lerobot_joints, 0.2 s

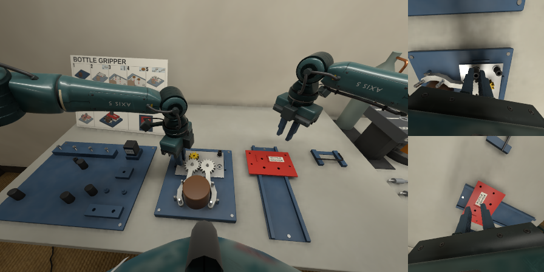R joints 95 49 -92 92 -87 92 -82, 502 -261 937, 0 0 -100, -82 -58 0, 22. L joints 100 25 -109 98 -83 74 -38, 448 76 875, 0 0 -100, 94 -33 0, 12. Torso joints 344. Base. Head 0 42. Camera 113 0 1279, 74 0 -67, 0 -100 0
{"right_j1.pos": 94.6, "right_j2.pos": 48.9, "right_j3.pos": -91.8, "right_j4.pos": 91.6, "right_j5.pos": -86.9, "right_j6.pos": 91.7, "right_j7.pos": -82.5, "right_grip.pos": 20, "left_j1.pos": 100.0, "left_j2.pos": 24.9, "left_j3.pos": -109.2, "left_j4.pos": 98.4, "left_j5.pos": -82.7, "left_j6.pos": 74.3, "left_j7.pos": -38.5, "left_grip.pos": 11, "t1.pos": 344.2, "forward.pos": 0.0, "left.pos": 0.0, "turn_left.pos": 0.0, "pan.pos": 0.1, "tilt.pos": 42.0}

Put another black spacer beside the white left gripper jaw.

{"right_j1.pos": 94.6, "right_j2.pos": 48.9, "right_j3.pos": -91.8, "right_j4.pos": 91.6, "right_j5.pos": -86.9, "right_j6.pos": 91.7, "right_j7.pos": -82.5, "right_grip.pos": 20, "left_j1.pos": 99.4, "left_j2.pos": 24.8, "left_j3.pos": -109.5, "left_j4.pos": 98.3, "left_j5.pos": -83.3, "left_j6.pos": 73.7, "left_j7.pos": -38.4, "left_grip.pos": 0, "t1.pos": 344.2, "forward.pos": 0.0, "left.pos": 0.0, "turn_left.pos": 0.0, "pan.pos": -0.1, "tilt.pos": 42.0}
